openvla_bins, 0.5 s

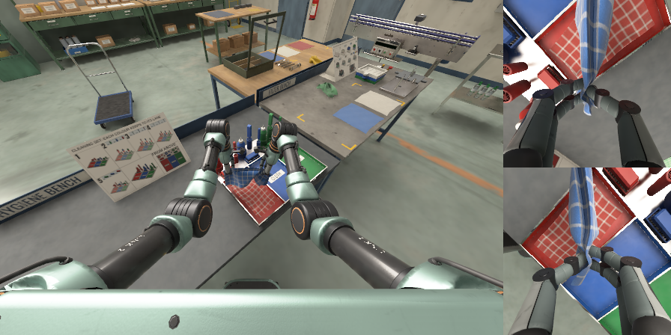R 55 16 779, -27 62 73, 1 -76 65, 0, tips 0 -8 145, 12 8 145, -12 8 145. L -99 15 780, 9 65 75, 0 76 -66, 0, tips 0 7 144, 12 -8 145, -12 -7 145. Base. Head 0 52. Camera 774, 0 -61 -79

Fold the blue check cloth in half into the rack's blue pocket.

128 128 128 128 128 128 0 128 128 128 128 128 128 128 128 128 128 128 128 128 128 128 0 128 128 128 128 128 128 128 128 128 169 165 82 128 128
